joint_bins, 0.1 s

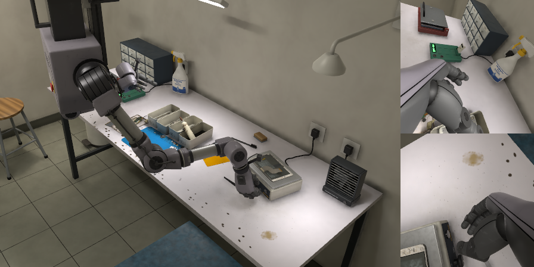R joints 23 14 70 5 -74 135, 606 -419 71, 70 28 -66, -38 -63 -68, 22, tips 15 29 124, 22 68 126, 5 64 125, -12 65 121, -32 66 109. L joints -15 11 128 -24 -78 131, 424 396 222, 83 -7 -55, 15 -93 35, 96, tips 15 12 123, 26 -105 124, 5 -106 125, -16 -106 122, -40 -102 103. Torso joints 490. Base. Camera -167 -1461 1156, 36 76 -54, 91 -42 2

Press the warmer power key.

128 128 127 128 129 128 54 128 128 128 128 128 128 128 128 128 128 128 128 128 128 128 128 128 128 128 128 128 255 128 128 128 128 128 128 128 128 128 128 128 128 128 128 128 128 128 128 128
